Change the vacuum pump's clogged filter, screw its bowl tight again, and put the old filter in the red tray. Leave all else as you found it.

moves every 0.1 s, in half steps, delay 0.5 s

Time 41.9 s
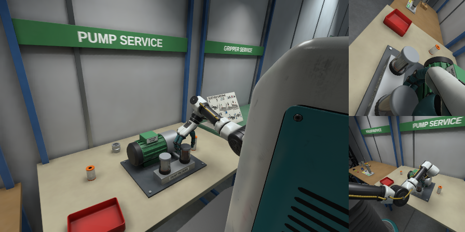C520 R519613443501600500408501461067t515507624i524589625m507588626r490542559l478540554e566569383

R498496500502616500500
R500498500502616498500r500499501
R498498498500614498500r500499501l501500501
R498498498498614498500
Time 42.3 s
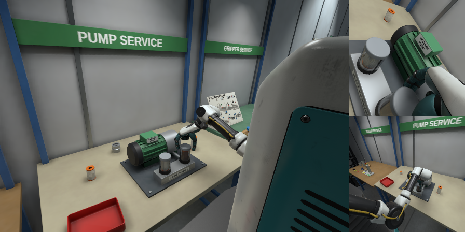C520 R519613442500600499406500535063t515507624i524586625m506586626r490541564l478540557e581581371

R498498498498614498500
R498498498501614496500l500499501
R498498498499614496500
R498498498499616496500
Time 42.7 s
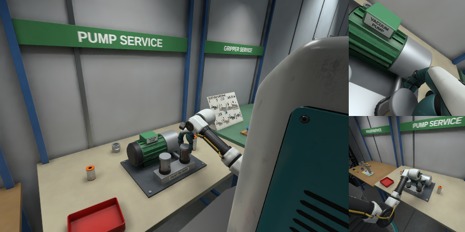C520 R519613442499600500459500591063t515508624i524586625m506586626r490541565l478540558e573590357

R498496498498614498500
R499496496498614498500
R499496496498614498500
R501494496498584498500
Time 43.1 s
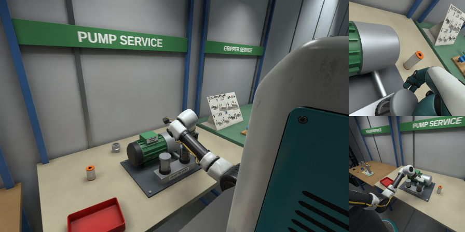C520 R519613442499600500544501590063t515508624i524586625m506586626r490540566l478539560e549587354

R503492496500542498500
hold
hold
hold
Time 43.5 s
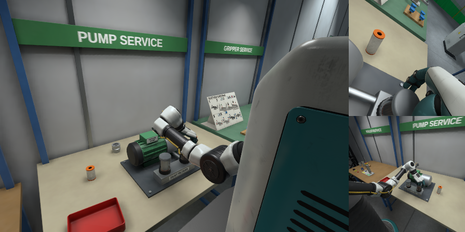C520 R519614442499600500595501532063t515508624i524586625m506586626r490540566l478539560e535574364

R498496498500498500500t500505500i500495500m500495499
R498498498500496500500
R498498498t500505500i500495500m500495500
R498496498500496500500t499500500i500495500m500495500
